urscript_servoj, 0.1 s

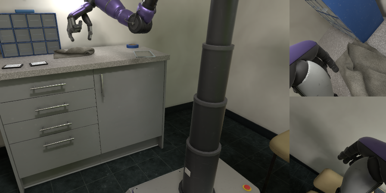R joints 69 5 -66 109 34 -114 77, 660 78 1328, 0 0 -100, 100 0 0, 168, tips 26 -18 216, 37 182 218, 7 183 219, -22 184 213, -49 181 180. L joints -12 20 114 96 -30 -103 42, -362 958 1042, 1 -16 -99, 98 -19 4, 61, tips 26 -22 217, 27 -142 219, 11 -76 130, -17 -71 116, -37 -68 104. Torso joints 759. Camera -663 -636 1231, 43 82 -39, 89 -46 0
servoj([1.2124, 0.0916, -1.1491, 1.9015, 0.5929, -1.9920, 1.3498]) # right
rq_move(0) # right
set_thumb([0.026, -0.018, 0.216]) # right
set_index([0.037, 0.182, 0.218]) # right
set_middle([0.007, 0.183, 0.219]) # right
set_ring([-0.022, 0.184, 0.213]) # right
set_little([-0.049, 0.181, 0.180]) # right
servoj([-0.2102, 0.3532, 1.9879, 1.6726, -0.5263, -1.8041, 0.7415]) # left
rq_move(162) # left
set_thumb([0.026, -0.022, 0.217]) # left
set_index([0.027, -0.142, 0.219]) # left
set_middle([0.011, -0.076, 0.130]) # left
set_ring([-0.017, -0.071, 0.116]) # left
set_little([-0.037, -0.068, 0.104]) # left
set_torso([0.759])

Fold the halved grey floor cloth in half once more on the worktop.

servoj([1.2134, 0.0898, -1.1492, 1.8992, 0.5945, -1.9941, 1.3490]) # right
servoj([-0.2039, 0.4233, 1.9789, 1.5567, -0.6270, -1.8418, 0.8536]) # left
set_ring([-0.017, -0.071, 0.115]) # left
